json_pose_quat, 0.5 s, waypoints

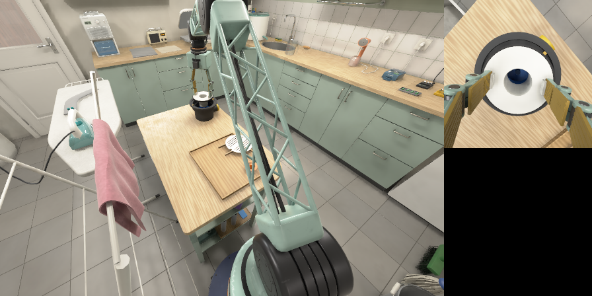R 990 -263 182, -1 0 -100, -78 -62 1, 97. Camera 50 167 687, 60 -37 -71, -53 -85 0
{"arm": {"position": [0.990, -0.263, 0.182], "rotation": [0.002, 0.900, -0.435, -0.006], "gripper": 0.097}}

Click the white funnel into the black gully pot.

{"arm": {"position": [0.987, -0.262, 0.162], "rotation": [0.001, 0.900, -0.435, 0.001], "gripper": 0.088}}
